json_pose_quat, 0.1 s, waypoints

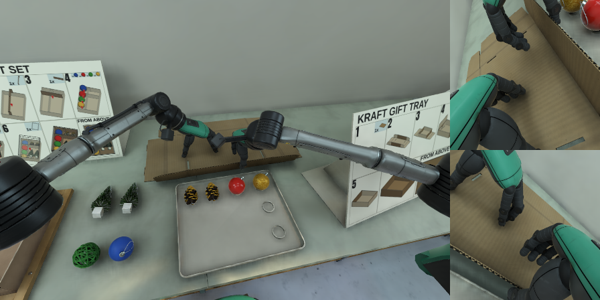R 506 -171 50, 0 0 -100, 100 -1 0, 48, tips 15 14 125, 21 77 125, 4 78 125, -13 78 122, -28 80 110. L 590 -58 17, 0 -1 -100, -4 100 -1, 96, tips 15 10 124, 21 -102 125, 4 -104 125, -12 -104 122, -28 -101 104. Base. Head -14 38. Camera 143 -21 483, 67 -19 -72, -24 -97 3
{"right": {"position": [0.506, -0.171, 0.050], "rotation": [0.002, 0.710, 0.704, -0.001], "gripper": 0.048, "thumb": [0.015, 0.014, 0.125], "index": [0.021, 0.077, 0.125], "middle": [0.004, 0.078, 0.125], "ring": [-0.013, 0.078, 0.122], "little": [-0.028, 0.080, 0.110]}, "left": {"position": [0.590, -0.058, 0.017], "rotation": [0.002, -0.022, 1.000, -0.003], "gripper": 0.096, "thumb": [0.015, 0.010, 0.124], "index": [0.021, -0.102, 0.125], "middle": [0.004, -0.104, 0.125], "ring": [-0.012, -0.104, 0.122], "little": [-0.028, -0.101, 0.104]}, "base": [0.000, 0.000, 0.000], "head": [-0.243, 0.664]}

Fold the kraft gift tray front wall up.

{"right": {"position": [0.507, -0.171, 0.049], "rotation": [-0.001, 0.708, 0.707, 0.002], "gripper": 0.047, "thumb": [0.016, 0.015, 0.124], "index": [0.021, 0.078, 0.125], "little": [-0.027, 0.080, 0.110]}, "left": {"position": [0.586, -0.053, 0.004], "rotation": [-0.007, -0.017, 1.000, 0.018], "gripper": 0.083, "thumb": [0.016, 0.010, 0.124], "index": [0.021, -0.103, 0.125], "middle": [0.007, -0.090, 0.127], "little": [-0.028, -0.103, 0.104]}}
